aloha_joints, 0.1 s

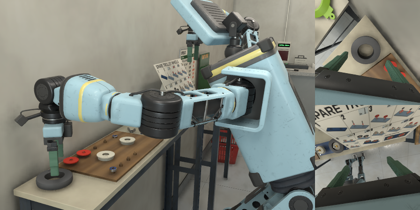R joints 17 128 44 113 -45 96 -135, 366 -300 285, 0 0 -100, 0 -100 0, 110. L joints 121 71 -87 76 -90 95 -141, 511 560 52, 0 -1 -100, 55 -83 1, 110. Torso joints 381. Base. Camera -41 1190 421, 36 -90 -24, -93 -38 2
[2.119, 1.247, -1.518, 1.334, -1.571, 1.663, -2.467, 1.00, 0.296, 2.242, 0.762, 1.974, -0.777, 1.681, -2.357, 1.00, 0.381, 0.000, 0.000, 0.000]

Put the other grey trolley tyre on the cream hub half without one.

[2.134, 1.242, -1.536, 1.298, -1.581, 1.657, -2.478, 1.00, 0.299, 2.244, 0.764, 1.971, -0.775, 1.684, -2.357, 1.00, 0.380, 0.000, 0.000, 0.000]
